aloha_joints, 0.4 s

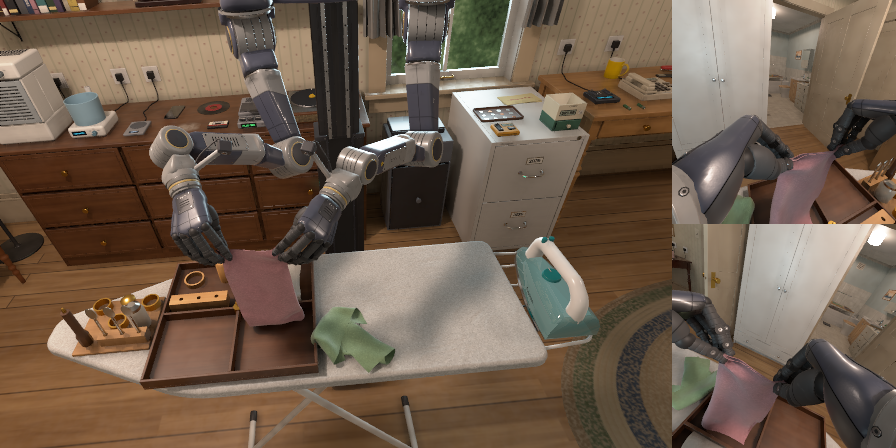R joints -17 35 59 97 19 -90 -38, 549 -273 1121, 23 34 -91, 97 5 26, 0, tips 16 38 125, 22 50 126, 5 47 126, -12 47 122, -27 49 110. L joints -11 27 -30 82 12 -35 50, 551 -165 1121, 16 -74 -65, -96 4 -28, 0, tips 13 -40 125, 20 -50 125, 5 -50 126, -13 -47 122, -28 -49 109. Torso joints 773. Base. Camera 1123 -77 1649, -77 3 -64, 8 100 -5
[-0.188, 0.471, -0.531, 1.423, 0.215, -0.613, 0.879, 0.00, 0.013, -0.040, 0.125, 0.020, -0.050, 0.125, 0.005, -0.050, 0.126, -0.013, -0.047, 0.122, -0.028, -0.049, 0.109, -0.293, 0.613, 1.031, 1.701, 0.332, -1.578, -0.671, 0.00, 0.016, 0.038, 0.125, 0.022, 0.050, 0.126, 0.005, 0.047, 0.126, -0.012, 0.047, 0.122, -0.027, 0.049, 0.110, 0.773, 0.000, 0.000, 0.000]

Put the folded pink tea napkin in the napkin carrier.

[-0.172, 0.495, -0.543, 1.318, 0.267, -0.519, 0.825, 0.00, 0.016, -0.061, 0.118, 0.020, -0.038, 0.121, 0.005, -0.044, 0.123, -0.013, -0.047, 0.122, -0.028, -0.049, 0.110, -0.290, 0.610, 1.030, 1.610, 0.348, -1.486, -0.706, 0.00, 0.017, 0.058, 0.118, 0.020, 0.040, 0.122, 0.004, 0.043, 0.123, -0.012, 0.048, 0.122, -0.027, 0.050, 0.109, 0.773, 0.000, 0.000, 0.000]
